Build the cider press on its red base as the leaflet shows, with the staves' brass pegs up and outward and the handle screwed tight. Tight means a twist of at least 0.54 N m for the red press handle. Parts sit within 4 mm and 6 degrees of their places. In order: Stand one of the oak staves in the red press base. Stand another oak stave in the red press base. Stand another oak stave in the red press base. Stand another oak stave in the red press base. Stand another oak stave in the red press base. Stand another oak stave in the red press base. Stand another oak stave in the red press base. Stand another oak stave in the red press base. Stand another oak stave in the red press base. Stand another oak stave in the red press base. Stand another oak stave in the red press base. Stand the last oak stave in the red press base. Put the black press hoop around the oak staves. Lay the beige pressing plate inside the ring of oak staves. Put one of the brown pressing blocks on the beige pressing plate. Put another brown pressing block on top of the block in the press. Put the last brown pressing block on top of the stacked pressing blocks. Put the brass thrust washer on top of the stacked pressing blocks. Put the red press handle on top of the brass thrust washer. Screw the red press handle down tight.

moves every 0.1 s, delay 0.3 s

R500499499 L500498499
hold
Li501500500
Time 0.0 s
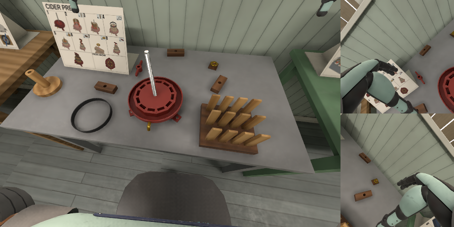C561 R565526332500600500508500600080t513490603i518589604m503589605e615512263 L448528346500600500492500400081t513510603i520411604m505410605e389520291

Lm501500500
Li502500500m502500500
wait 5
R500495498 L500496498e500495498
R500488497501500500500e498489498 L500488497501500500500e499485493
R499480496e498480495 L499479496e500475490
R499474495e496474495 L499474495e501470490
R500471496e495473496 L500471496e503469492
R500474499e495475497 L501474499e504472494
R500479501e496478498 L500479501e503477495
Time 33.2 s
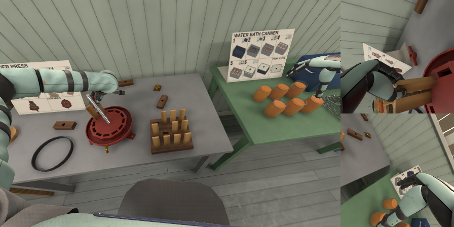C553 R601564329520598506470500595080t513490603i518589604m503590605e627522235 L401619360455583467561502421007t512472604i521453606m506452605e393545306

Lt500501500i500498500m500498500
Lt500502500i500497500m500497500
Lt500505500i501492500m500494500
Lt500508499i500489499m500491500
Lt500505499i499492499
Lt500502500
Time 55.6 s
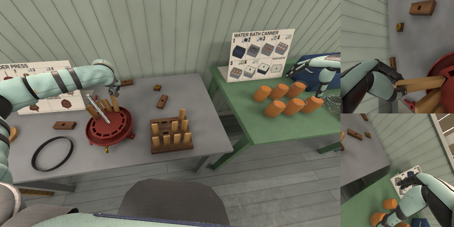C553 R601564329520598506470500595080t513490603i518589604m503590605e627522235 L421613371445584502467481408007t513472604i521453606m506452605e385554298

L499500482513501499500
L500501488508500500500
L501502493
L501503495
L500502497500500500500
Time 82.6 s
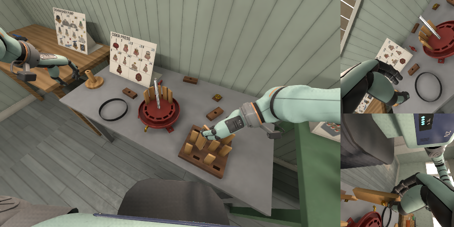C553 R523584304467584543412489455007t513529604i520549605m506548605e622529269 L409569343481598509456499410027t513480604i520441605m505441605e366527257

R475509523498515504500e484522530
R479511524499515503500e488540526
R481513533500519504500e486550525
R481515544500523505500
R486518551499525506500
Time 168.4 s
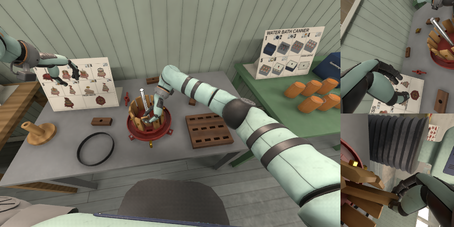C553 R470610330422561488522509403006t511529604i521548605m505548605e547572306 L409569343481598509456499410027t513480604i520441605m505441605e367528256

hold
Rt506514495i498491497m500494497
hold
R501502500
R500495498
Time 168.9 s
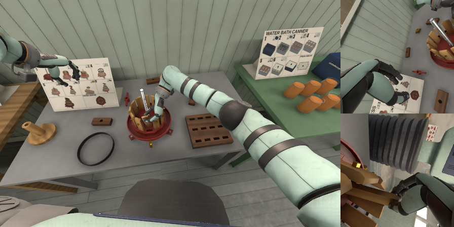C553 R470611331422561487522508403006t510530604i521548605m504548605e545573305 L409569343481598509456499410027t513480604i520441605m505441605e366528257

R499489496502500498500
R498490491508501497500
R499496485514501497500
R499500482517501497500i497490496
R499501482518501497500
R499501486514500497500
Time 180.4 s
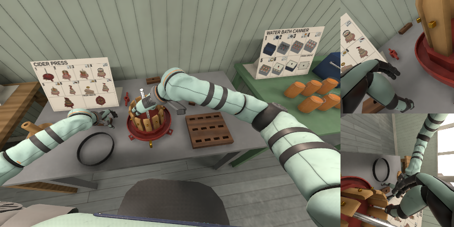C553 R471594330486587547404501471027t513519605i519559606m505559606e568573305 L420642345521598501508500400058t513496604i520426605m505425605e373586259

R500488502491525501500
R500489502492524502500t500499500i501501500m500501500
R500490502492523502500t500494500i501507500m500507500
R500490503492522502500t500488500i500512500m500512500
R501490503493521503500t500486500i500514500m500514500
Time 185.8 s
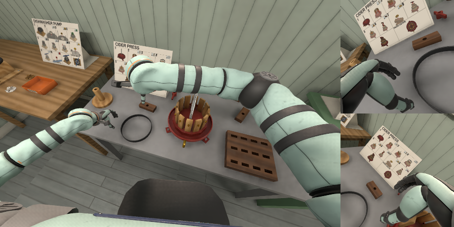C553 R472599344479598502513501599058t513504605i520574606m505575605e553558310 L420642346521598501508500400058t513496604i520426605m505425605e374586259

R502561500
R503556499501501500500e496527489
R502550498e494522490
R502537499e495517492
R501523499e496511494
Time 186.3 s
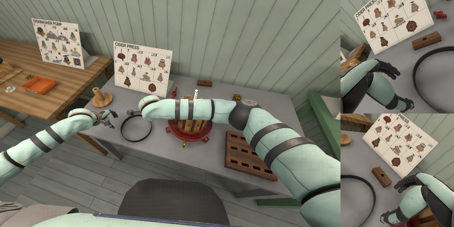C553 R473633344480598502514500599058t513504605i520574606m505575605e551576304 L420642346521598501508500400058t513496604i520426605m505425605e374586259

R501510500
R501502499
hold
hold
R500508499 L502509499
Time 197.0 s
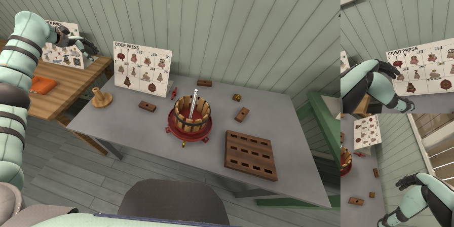C553 R599521328520598505469501595076t513495604i520583605m505583605e625524255 L405578401548588503507499400062t512498605i520424605m505424605e394555305

R499499499
hold
hold
hold
B504501505
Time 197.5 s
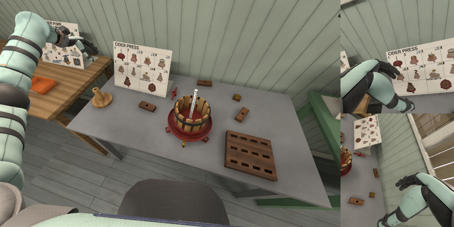C553 R598521328520598505469501595076t513495604i520583605m505583605e625524255 L405578401548588503507499400062t512498605i520424605m505424605e393555305

B514504519
B525507535
B530509543
B528508539
B518505525
hold
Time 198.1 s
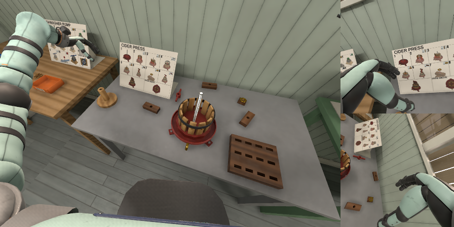C553 R598521329519598506469501595076t513495604i520583605m505583605e623524262 L405577402547588503507500400062t512498605i520424605m505424605e391555308

R503494483502500500500
hold
hold
hold
hold
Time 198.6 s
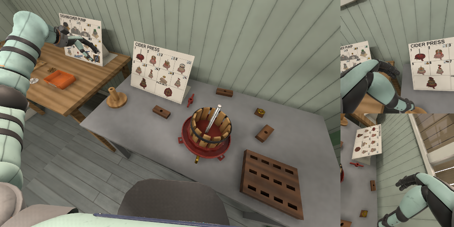C553 R598520327520598506469501595076t513495604i520583605m505583605e626524253 L405577400548588503507500400062t512498605i520424605m505424605e393555304

hold
hold
hold
hold
R500501500 L501500499
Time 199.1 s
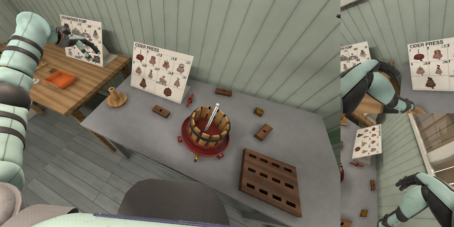C554 R598521328520598505469501595076t513495604i520583605m505583605e625524253 L405578400548588503507499400062t512498605i520424605m505424605e393555303

R500506503e500505503 L501507502e504508504
R500512503e500510501 L501513501e501517503
R500517501e501515501 L500517500e498523503
R500520499500500500500e501518500 L499520499500500500500e497525503
R500523498e501520500 L500523498e497528503
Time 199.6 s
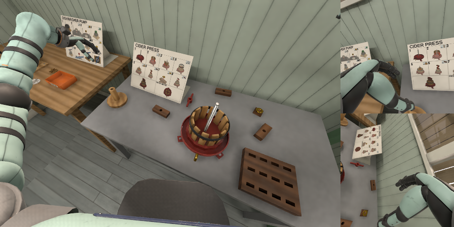C554 R598522328520598505469501595076t513495604i520583605m505583605e625525254 L405579401548588503507499400062t512498605i520424605m505424605e394558305

R500521498e501520501 L500521498e497528503
R500519499499500500500e501519503 L500519498500500500500e497525503
R500516499e500518505 L500516499e497522503
R500516499e500519504 L500516499e496522503
R500519499e501521503 L500519499e496524503
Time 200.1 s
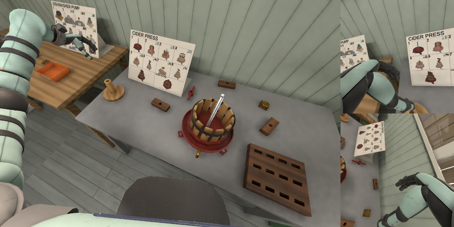C556 R598523323520598504469502595076t513495604i520583605m505583605e626522247 L404580395547588502508499400062t512498605i520424605m505424605e390560299

R500518499e501520503 L500518499e496524503
R500517499e500520504 L500516499e496523504
R500518499e501522505 L500518498499500500500e495524503
R500519499e501523505 L501519498e495525503
R500519499e501523505 L500519499e495525503
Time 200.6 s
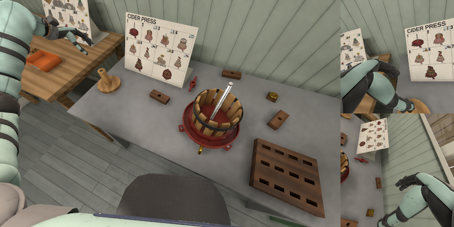C559 R597521317520598504469502595076t513495604i520583605m505583605e626521242 L404578389547588503508499400062t512498605i520424605m505424605e387561294

R500519498e501523505 L500518499e495525503
R501519498e501524505 L500518498e494525503
R500518498e501525506 L500518498e494524503
R500518498e501524506 L500517499e494523503
R500519497e500524505 L500517498e494523502
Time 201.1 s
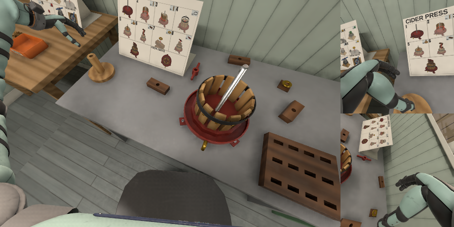C563 R596518309520598504469502595076t513495604i520583605m505583605e626519235 L403575381547588502508498400062t512498605i520424605m505424605e382560286

R500516497e501525506 L500515498501500499500e493522502
R500512497501500500500e500526513 L500510498e493519502
R500506496e501521513 L500504497e495512503
R500500496e500510509 L500499497e498504502
Re500501504 L500495498501500500500
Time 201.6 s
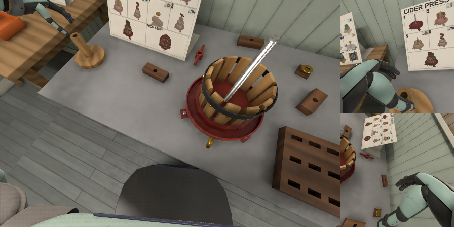C568 R596510299520598505469501595076t513495604i520583605m505583605e625514228 L402567370548588503508499400062t512498605i520424605m505424605e377554276

hold
hold
hold
L499508500
L498514499
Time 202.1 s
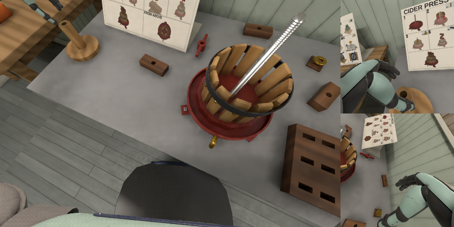C569 R595508296520598506469501595076t513495604i520583605m505583605e625514228 L402564368548588504508500400062t512498605i520424605m505424605e375552274

L499517498
L499516498500499501500
L500515498
L501513499
L500507499
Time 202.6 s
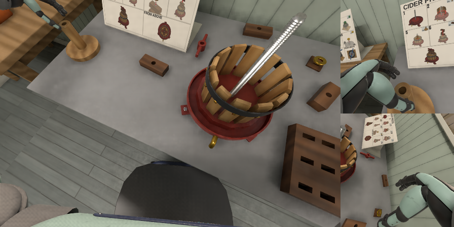C569 R595508297520598505469501595076t513495604i520583605m505583605e625514228 L401570368547588504509499400062t512498605i520424605m505424605e375555272

hold
L500499499
hold
hold
hold
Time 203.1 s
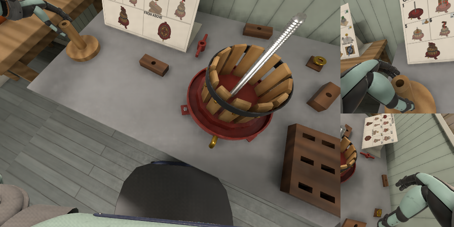C569 R595508297520598505469501595076t513495604i520583605m505583605e625514228 L401575368547588504509499400062t512498605i520424605m505424605e375557272

hold
L500499499
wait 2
L499498498t500499500i500503500m500503500
L499497497t500497500i500505500m500505500
L499497497i500505500m500505500
L500498498t500497500i500505500m500505500
Lt500497500i500505500m500505500
Lt500497500i500505500m500505500
Lt500497500i500505500m500505500
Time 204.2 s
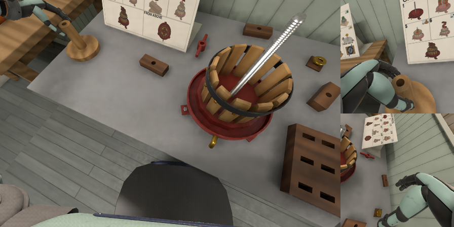C569 R595508297520598505469501595076t513495604i520583605m505583605e625514228 L401575367547588504509499400055t513495605i520428605m505428605e375557271

Lt500497500i500505500m500505500
Lt500496500i500505500m500505500
Li500505500m500501500
Lt500496500i500505500m500499500
Lt500495500i500500499
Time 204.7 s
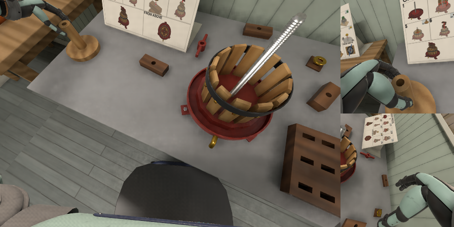C569 R595508297520598505469501595076t513495604i520583605m505583605e625514228 L401575367547588504509499400044t513491605i520436605m505435605e375557271

Li500499500m500499500
Lt500495500
Lt500495500
Lt500496499i500502499m500502499
Lt501489498i499506499m500506499
Lt501483496i499509499m500509498
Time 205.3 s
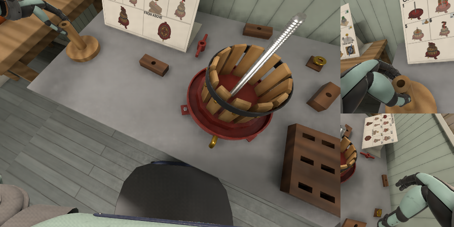C569 R595508297520598505469501595076t513495604i520583605m505583605e625514228 L401575367547588504509499400034t513484605i520438605m505436605e375557271

Lt502482496i499509499
Lt502480495i499510498m500509498
Lt501486497i499508498m500506498
hold
Lm500506499
Li499507499
hold
L500496498
L500492498501500500500
L500486498
L501481498
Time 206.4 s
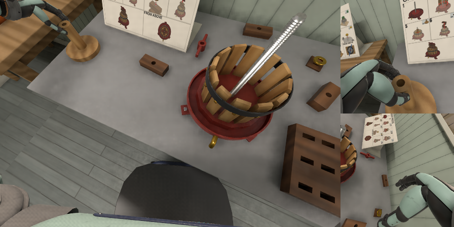C569 R595508297520598505469501595076t513495604i520583605m505583605e625514228 L401575367547588504509499400032t512483604i520439605m505438605e375556271

R501499498 L507474495500502500500t502485497i499509498m500507498
L516469492500505500500t503483496i499510498m500508497
L528469486500508500500t503481495i499511498m500509497
L538471480500509500500
L545472477500510499500
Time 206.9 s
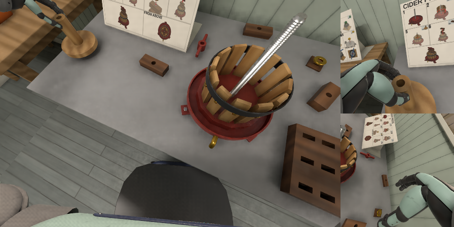C569 R595508297520598505469501595076t513495604i520583605m505583605e625514227 L403566366547588503507500400032t512483604i520439605m505438605e374552272

L548471476500510499500
L549470475500510499500
L550470475500511499500
L550470475500511499500
L550470474500511499500
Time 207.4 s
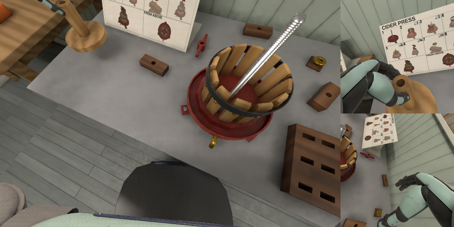C569 R595508297520598505469501595076t513495604i520583605m505583605e625514228 L425551355546588495490500401031t512482604i521439606m506438605e375545274

L549470473500511500500
L549470474499510500500
L549469475499510499500e524488525
L549469475500511499500e528488526
Re501502504 L549469475500511499500
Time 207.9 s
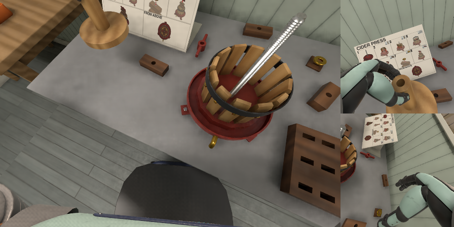C569 R595508297520598505469501595076t513495604i520583605m505583605e625514228 L455534340544589485469500405031t512482604i521439606m506438605e382537283

L549470475500511499500
L549470476500510499500
L549469476500510499500
L548470475500510499500
L548470475500510499500t504482495i498511497
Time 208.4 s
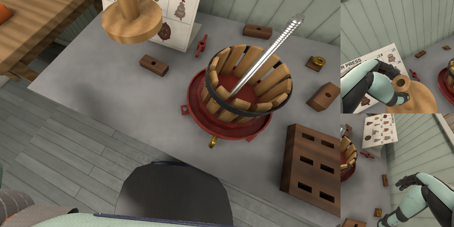C569 R595508297520598505469501595076t513495604i520583605m505583605e625514228 L482519326540588476451499413031t512482604i521439606m506438605e398527295

L548471476500510499500
L548471476501510499500e547480508
L548470475501510499500e550482505
L547471475500510499500e549480499
L546472475500510499500e549481495
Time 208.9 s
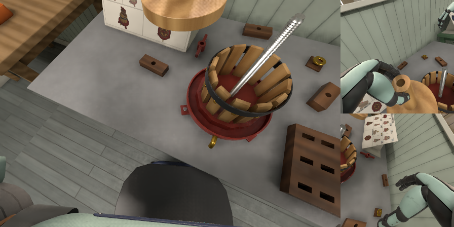C569 R595508297520598505469501595076t513495604i520583605m505583605e625514228 L506505314535588469436499423031t513482604i520439605m506439605e422513301

L544474477500509498500e547483492
L536483481500507498500
L527494486500505499500
L516509491500505499500
L507520495500505499500
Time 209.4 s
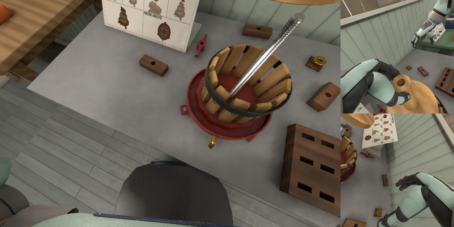C569 R595509297520598505469501595076t513495604i520583605m505583605e624514228 L533491301529588463422499437031t514482604i520439605m506439605e447502298

L502520498t501481496
L499514498
L498506498
L498500498
hold
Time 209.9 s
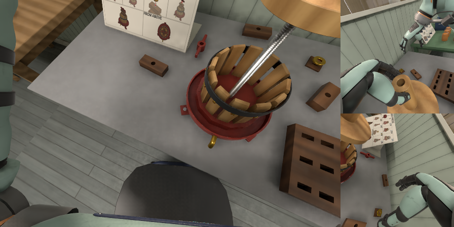C569 R595509297520598505469501595076t513495604i520583605m505583605e624514228 L538499298527588461419499442031t513482604i520439605m506439605e450508300

hold
hold
L499498499
L498498499
hold
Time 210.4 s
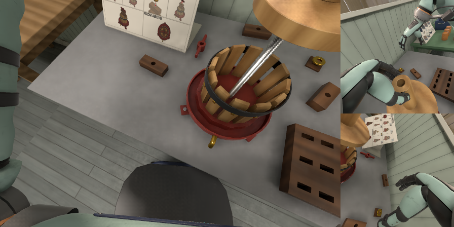C569 R595509297520598505469501595076t513495604i520583605m505583605e624514228 L538500298527588461419499442031t513482605i520439605m506439605e449509301

hold
hold
L498498499501500500500
L498499500502500501500
L498500500502500501500
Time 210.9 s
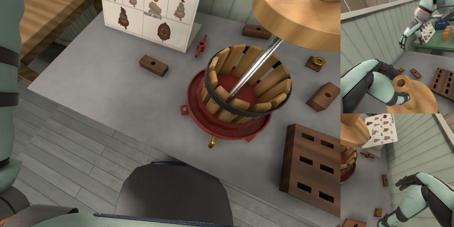C569 R595509297520598505469501595076t513495604i520583605m505583605e624514228 L538501298527588461419499442031t513482605i520439605m506439605e449509301

L498501500502500501500
L498501500502500501500
L498502499501500501500
L498503499
L498503499
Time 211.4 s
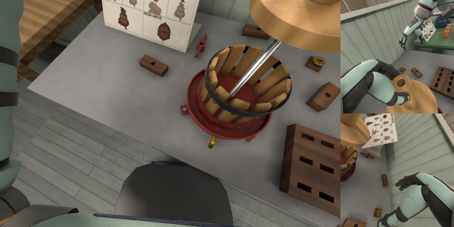C569 R595509297520598505469501595076t513495604i520583605m505583605e624514228 L538502299526590464419500442031t513482605i520439605m506439605e449509301

L499503499
L499503499
L499502498
hold
hold
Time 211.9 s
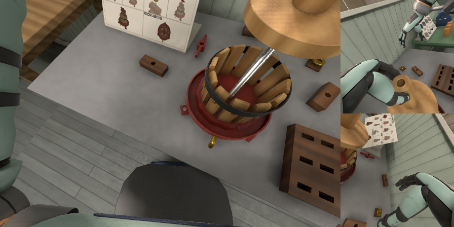C569 R595509297520598505469501595076t513495604i520583605m505583605e624514228 L538504299525590464419499442031t513482605i520439605m506439605e448510302

hold
L498510499
L498522499
L499530500
L499535500
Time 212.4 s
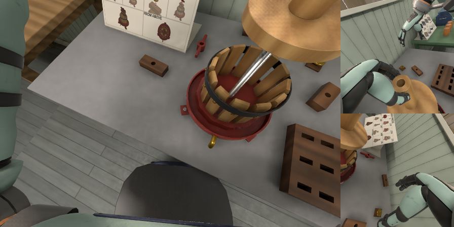C569 R595509297520598505469501595076t513495604i520583605m505583605e624514228 L538506299525590464419500442031t513482605i520439605m506439605e448512302

L499537499e495532508
L499537499
L499537499
L498537499
L498536499
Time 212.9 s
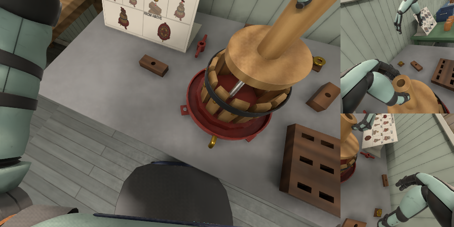C569 R595509297520598505469501595076t513495604i520583605m505583605e625514228 L538525299525590465419500442031t513483605i520439605m506439605e444527307

L499535499
L499531499e498529501
L498527499
L498521499
L498514499
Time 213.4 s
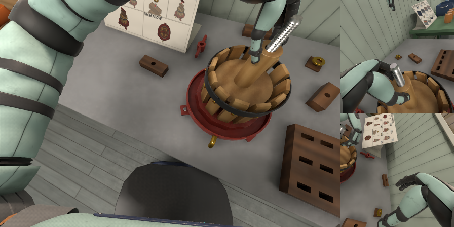C569 R595509297520598505469501595076t513495604i520583605m505583605e625514228 L538546299525590464419500442031t513483605i520439605m506439605e441542308

L499507499
hold
hold
hold
L499498500
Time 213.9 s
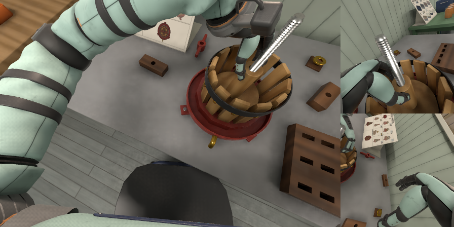C569 R595508297520598505469501595076t513495604i520583605m505583605e625514228 L538555299525590465419500442031t513483605i520439605m506439605e440547308

hold
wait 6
R498505508500502502500t500504500i500496500m500497500 L499499499t501486497i499507499m500505499
R498513518499504504500t500506500i500494500m500495500 L499500498t500496500i500502500m500501500
R498522529498505506500 Lt500501500i500499500m500499500
R497529537498507508500t500504501m500498500 L499497499t500502500i500499500m500499500
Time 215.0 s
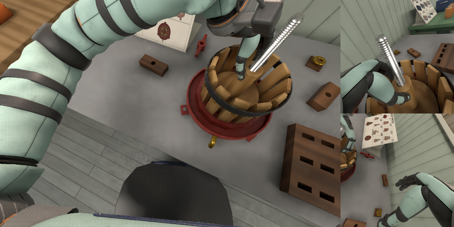C569 R595510298518598505470501595074t513496604i520582605m505583605e625514229 L538555299525590465419500442031t513483605i520439605m506439605e440547308

R497533542499509510500t500501500m500499500 L499488498t500502500i500498500m500498500
R497535545499509510500 L498478498t500502500i500498500m500497500
R497537546499510510500 L494473501501499501500t500506500i500494500m500493500
R496538546500510511500 L488473506503498502500t500511499i499490499m500488500
R496537546501510511500 L476479513504497503500t500509499m500492500
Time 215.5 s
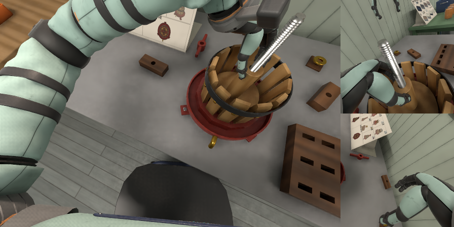C569 R594528321501600498485502599064t513501605i520577605m505578605e625521240 L537549299525590465419499442038t513486605i521436606m506436605e441543308

R497537547501510510500 L465484520504496503500i500495500
R496538547501510510500 L457485526505495504500t500502500e469492497
R496538547502510510500 L452484530505494505500e467492495
R497538547502510510500 L451484531505494505500
R498538547502510511500 L450485531506495505500
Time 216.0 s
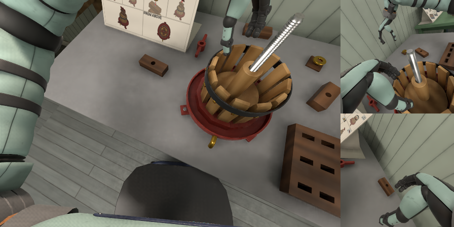C569 R592550348480598499504501600064t513501604i520577605m505578605e621534257 L520539310522594474424500436057t513495604i520426605m506427605e430534307

R498538546503510510500 L449485530506495506500
R497537545504510510500 L449485528506494506500
R497533541504509509500 L447484523505494506500e472493488
R497529535504508507500 L445483518505495506500e474492487
R498521526503507505500 L443482512505495507500e471491483
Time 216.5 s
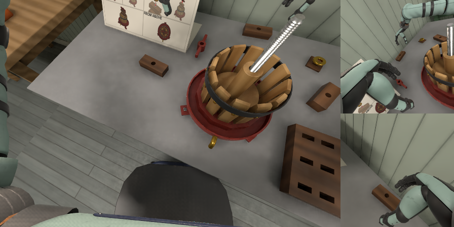C569 R591569371463593506519501598064t513501604i520577605m505578605e610548274 L496533326516598485430500428057t513495604i520426605m506427605e411529302

R498512516502505503500 L441482505505494507500e470491480
R498505507502503502500 L442482498505494506500
L443483493505494507500
L444483487504494507500
L445484482504495507500
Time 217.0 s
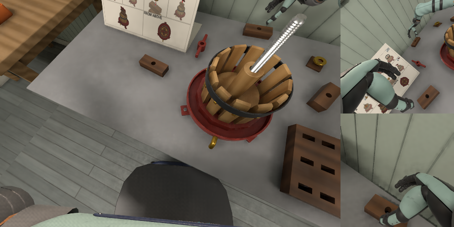C569 R590580384455588513529501596064t513501604i520577605m505578605e600553282 L465524332506600495438500421057t513495604i520426605m506427605e393524291

L445484479504495507500
L446484477503494507500
L446485475503494507500
L447486475503494507500
L451486476503495507500
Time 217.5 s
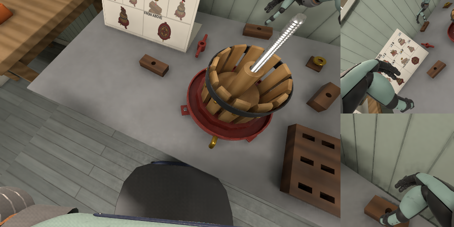C569 R591580384455588514529500596064t513501604i520577605m505578605e600553282 L434516323494600504447500415057t513495604i520426605m506427605e376518270

L456488479502495506500
L467490484502496505500
L478493489501498504500
L489496494500499502500
hold
